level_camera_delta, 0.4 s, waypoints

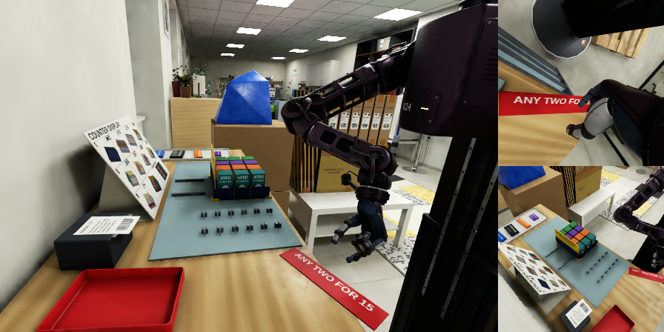R 215 314 426, -76 56 -34, 64 73 -22, 24, tips 13 13 104, 13 62 105, 5 37 61, -8 34 55, -18 33 49. Base. Camera 386, 1 30 95, 100 -4 0

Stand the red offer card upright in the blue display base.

R514507516501472536491t500507499i500494499m500500500r500500500l500500500 B500500500
